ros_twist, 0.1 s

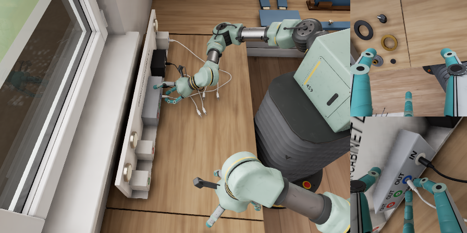R 600 -324 778, 74 -29 -60, -56 22 -80, 60, tips 0 -73 147, 18 10 147, -18 11 147. L 561 242 991, 0 0 -100, 0 -100 0, 142, tips 0 82 147, 71 -41 147, -71 -41 147. Base. Camera 716 338 1690, -11 -50 -86, -96 29 -4

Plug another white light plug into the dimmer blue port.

right_twist: {linear: {x: -0.019, y: 0.006, z: -0.010}, angular: {x: 0.00, y: 0.00, z: 0.00}}
right_gripper: {position: 0.060}
right_thumb: {thumb_x: 0.000, thumb_y: 0.000, thumb_z: 0.000}
right_index: {index_x: 0.000, index_y: 0.000, index_z: 0.000}
right_middle: {middle_x: 0.000, middle_y: 0.000, middle_z: 0.000}
left_twist: {linear: {x: 0.000, y: 0.000, z: 0.000}, angular: {x: 0.00, y: 0.00, z: 0.00}}
left_gripper: {position: 0.142}
left_thumb: {thumb_x: 0.000, thumb_y: 0.000, thumb_z: 0.000}
left_index: {index_x: 0.000, index_y: 0.000, index_z: 0.000}
left_middle: {middle_x: 0.000, middle_y: 0.000, middle_z: 0.000}
cmd_vel: {linear: {x: 0.000, y: 0.000}, angular: {z: 0.00}}
